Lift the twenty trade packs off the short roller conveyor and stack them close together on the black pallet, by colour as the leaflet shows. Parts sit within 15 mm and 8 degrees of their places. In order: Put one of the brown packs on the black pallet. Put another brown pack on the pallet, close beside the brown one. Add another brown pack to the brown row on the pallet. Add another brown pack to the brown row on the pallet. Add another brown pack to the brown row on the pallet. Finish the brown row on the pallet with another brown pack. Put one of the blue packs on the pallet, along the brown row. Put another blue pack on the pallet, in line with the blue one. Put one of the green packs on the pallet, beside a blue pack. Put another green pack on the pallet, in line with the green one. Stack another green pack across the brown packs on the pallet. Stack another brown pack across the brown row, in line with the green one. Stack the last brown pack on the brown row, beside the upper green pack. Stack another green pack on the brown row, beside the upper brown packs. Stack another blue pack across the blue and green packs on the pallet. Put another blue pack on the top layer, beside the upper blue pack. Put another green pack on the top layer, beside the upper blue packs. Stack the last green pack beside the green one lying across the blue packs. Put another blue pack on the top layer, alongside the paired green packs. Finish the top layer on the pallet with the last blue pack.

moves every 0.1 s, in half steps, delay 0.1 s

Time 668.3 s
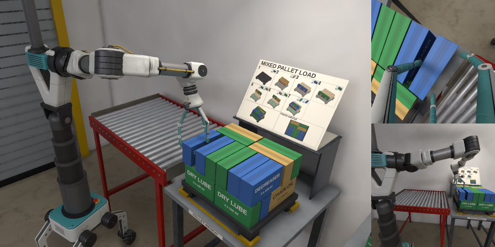C527 R516663528525592469441540570131t500458704i575544700m424544700e435566493

R493502505465498470500
R497502504469498471500
R505502495476500479500
R513500484486500487500
R518498475493500494500i501500500
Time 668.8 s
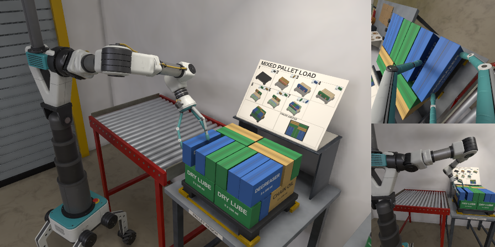C527 R517663527541578452449563559132t500458704i576545700m424545700e440566497

R518498471i500498500m500498500
R512498480m501497500
Ri500497500
R495494505i500497500m501497500
R487492512
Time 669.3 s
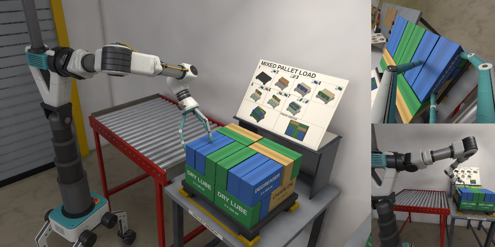C527 R520662524541577451450564558131t500458704i576543699m425543699e440565497

R487492512
Ri500501500m500501500
Ri500502500m500502500
hold
hold
R492482509t500479496i478488500m521488500
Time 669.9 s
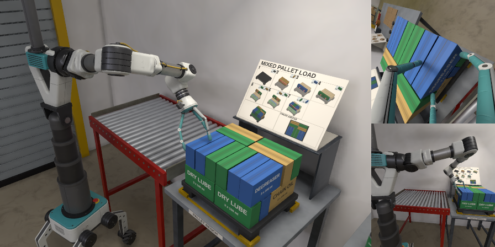C527 R519662525542577451450564558131t500458704i576543699m425543699e440565497

R487464514t500473496i483491500m516491500
R482436519502500502500t500472496i492496500m507496500
R479420524507500506500t500480499i509506500m491506500
R474416527514500511500t500483500i514508500m486508500
R471424533521500519500t500483500i515509500m485509500e475498482
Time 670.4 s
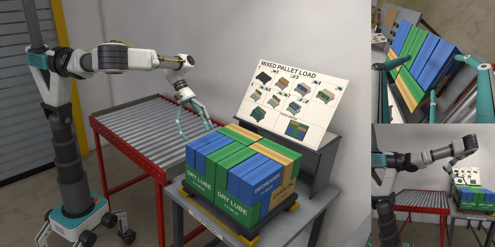C527 R515650529539580454448560560146t500420700i568540700m432540700e436562495

R468432534526500522500t500484500i515509500m485509500e477506483
R468436534530500525500t500489500
R468440534529500527500
R468440534529500527500i501500500
R473450531526500522500
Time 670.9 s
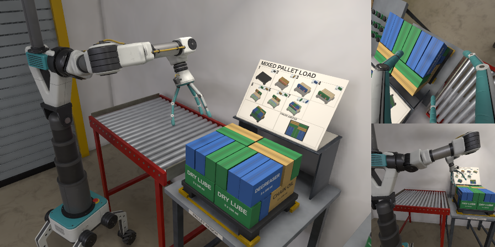C527 R508637538523593472439536571175t500404700i583549700m416549700e431563491

R478460526521500517500
R487474516514500511500
R492486509
hold
hold
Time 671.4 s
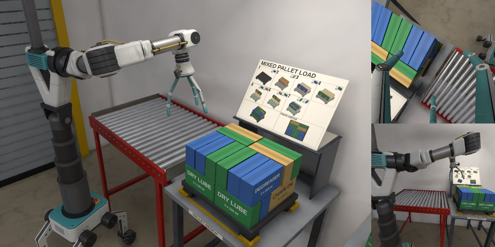C527 R505632542515597482437524574175t500404700i584548700m416549700e430564491

hold
hold
hold
R498498500
hold
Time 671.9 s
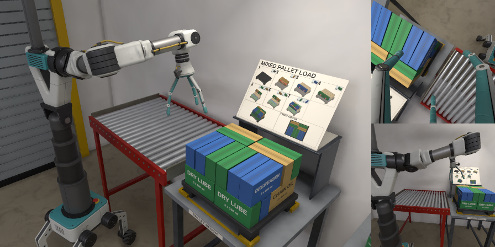C527 R505632541515597482437524574175t500404700i584548700m416549700e430564491

R498498500
hold
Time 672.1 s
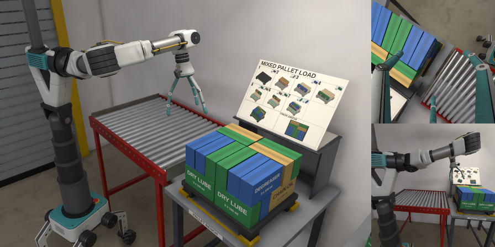C527 R505632541515597482437524574175t500404700i584548700m416549700e430564491

hold
R498498502
done
